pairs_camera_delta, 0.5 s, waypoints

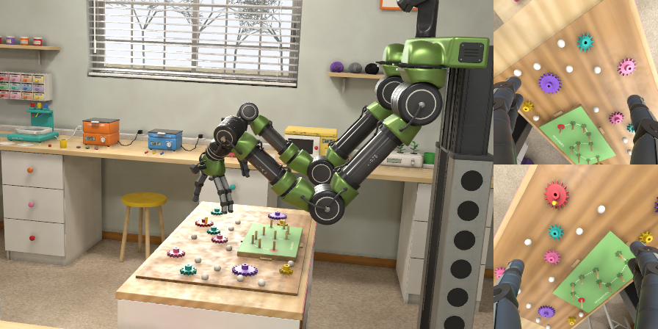R -65 38 2081, -4 98 20, 83 -8 55, 126, tips 0 -75 146, 12 74 147, -12 74 147. L -107 115 1690, -4 98 20, -69 -17 70, 126, tips 0 75 145, 12 -74 147, -12 -74 147. Base. Camera 1434, 4 -98 -20

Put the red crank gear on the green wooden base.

R: position x=+3 y=-2 z=-1 rotation rx=+0.1 ry=+0.0 rz=+0.1 thumb thumb_x=+0 thumb_y=+0 thumb_z=+0 index index_x=+0 index_y=+0 index_z=+0 middle middle_x=+0 middle_y=+0 middle_z=+0 | L: position x=+3 y=-2 z=-1 rotation rx=+0.1 ry=+0.0 rz=+0.1 | base forward=+24 left=-4 turn_left=-3.4
